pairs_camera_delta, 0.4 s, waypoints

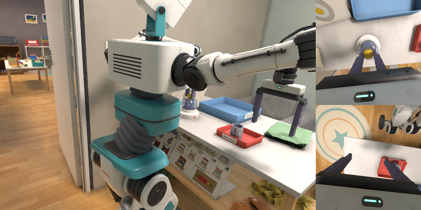R 431 78 776, -6 95 32, -59 -29 75, 128. L 193 -60 1236, -6 95 31, 62 28 -73, 36. Base. Camera 460, 5 -95 -32

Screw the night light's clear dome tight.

R: position x=+1 y=+0 z=+0 rotation rx=+0.0 ry=-0.1 rz=-0.2 | L: position x=+2 y=+2 z=+0 rotation rx=-2.7 ry=+45.7 rz=+14.8 grip=-9
